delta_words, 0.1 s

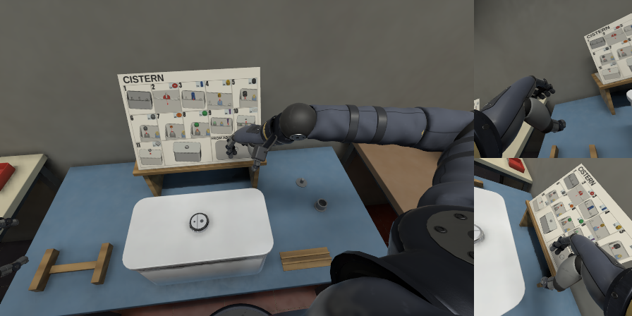R 18 463 390, -7 100 2, -78 -7 63, 62, tips 15 9 124, 24 86 126, 6 85 125, -10 39 65, -21 39 60. L -458 447 154, 4 78 63, 36 57 -74, 65, tips 15 -7 124, 21 -86 125, 4 -86 125, -12 -87 122, -28 -90 109. Base. Head -26 49. Camera 778, 0 76 65, 100 0 0

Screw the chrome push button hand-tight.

R right 29 up 13 away 20 tipaway 5 tipleft 5 open 1t499499500i501500500r500500500l500500500 L right 1 tipaway 0 close 1t500500500i500500500m500500500r500500500l500499500 B500500500 E501500
